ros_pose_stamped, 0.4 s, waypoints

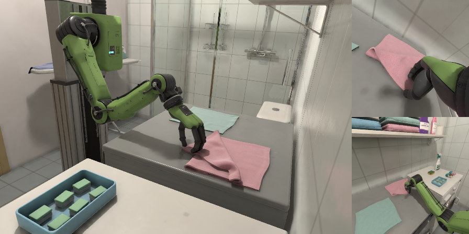R 623 -220 866, 7 -1 -100, 98 -20 7, 36, tips 14 22 124, 21 73 125, 4 73 125, -12 72 122. Camera 870 -866 1220, -40 85 -35, 89 45 5
pose: {position: {x: 0.6233, y: -0.2201, z: 0.8663}, orientation: {x: 0.774, y: 0.633, z: 0.024, w: 0.025}}
gripper: {position: 0.0355}
thumb: {thumb_x: 0.0145, thumb_y: 0.0221, thumb_z: 0.1240}
index: {index_x: 0.0209, index_y: 0.0726, index_z: 0.1252}
middle: {middle_x: 0.0043, middle_y: 0.0726, middle_z: 0.1251}
ring: {ring_x: -0.0125, ring_y: 0.0721, ring_z: 0.1218}

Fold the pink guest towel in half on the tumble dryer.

pose: {position: {x: 0.6235, y: -0.2205, z: 0.8608}, orientation: {x: 0.774, y: 0.632, z: 0.022, w: 0.024}}
gripper: {position: 0.0000}
thumb: {thumb_x: 0.0171, thumb_y: 0.0515, thumb_z: 0.1167}
index: {index_x: 0.0199, index_y: 0.0539, index_z: 0.1207}
middle: {middle_x: 0.0043, middle_y: 0.0621, middle_z: 0.1229}
ring: {ring_x: -0.0124, ring_y: 0.0643, ring_z: 0.1218}
